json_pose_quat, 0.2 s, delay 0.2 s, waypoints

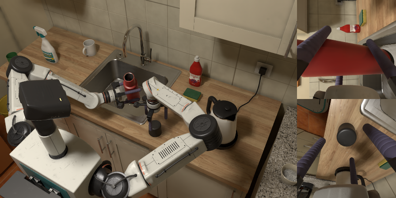R 559 -100 108, 0 1 -100, 31 95 1, 108. L 657 65 164, 76 -64 -8, -22 -14 -97, 103. Camera -250 -617 1328, 56 38 -74, 50 -86 -6
{"right": {"position": [0.559, -0.100, 0.108], "rotation": [0.002, -0.157, -0.988, -0.006], "gripper": 0.108}, "left": {"position": [0.657, 0.065, 0.164], "rotation": [0.207, -0.390, 0.621, -0.648], "gripper": 0.103}}

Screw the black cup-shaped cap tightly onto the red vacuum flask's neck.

{"right": {"position": [0.559, -0.101, 0.108], "rotation": [0.000, -0.159, -0.987, -0.007]}, "left": {"position": [0.657, 0.065, 0.166], "rotation": [0.209, -0.389, 0.622, -0.647], "gripper": 0.093}}
